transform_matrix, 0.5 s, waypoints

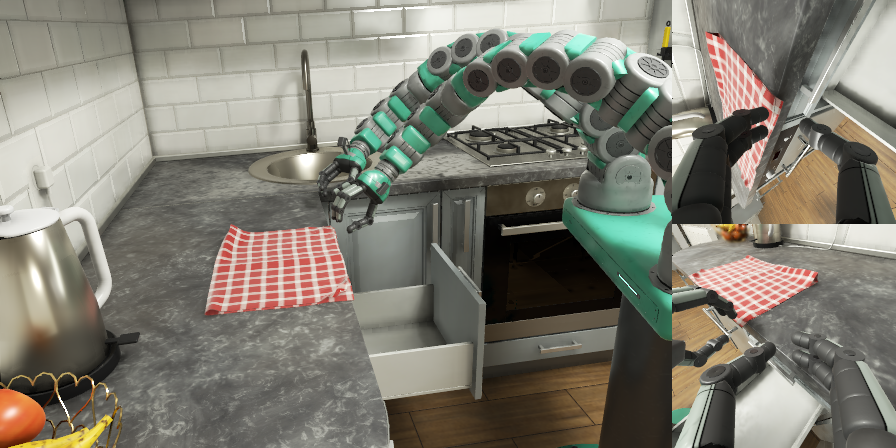R 763 -254 906, 47 76 -45, 85 -53 0, 17, tips 0 -18 145, 12 16 147, -12 16 147. L 712 -121 865, 64 42 -64, -54 -35 -76, 33, tips 0 26 145, 12 -25 147, -12 -25 147. Camera 598 1085 1324, 11 -93 -36, -99 -9 -6
right matrix: 0.236 0.850 0.470 0.763 0.388 -0.526 0.757 -0.254 0.891 0.004 -0.454 0.906; gripper: 0.017; thumb: 0.000 -0.018 0.145; index: 0.012 0.016 0.147; middle: -0.012 0.016 0.147
left matrix: 0.553 -0.538 0.636 0.712 -0.833 -0.354 0.425 -0.121 -0.004 -0.765 -0.645 0.865; gripper: 0.033; thumb: 0.000 0.026 0.145; index: 0.012 -0.025 0.147; middle: -0.012 -0.025 0.147

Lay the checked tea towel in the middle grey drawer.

right matrix: 0.236 0.851 0.470 0.763 0.388 -0.526 0.757 -0.254 0.891 0.004 -0.454 0.906; index: 0.012 0.017 0.147
left matrix: 0.551 -0.538 0.638 0.718 -0.834 -0.356 0.421 -0.120 0.001 -0.764 -0.645 0.862; gripper: 0.036; thumb: 0.000 0.027 0.145; index: 0.012 -0.026 0.147; middle: -0.012 -0.026 0.146
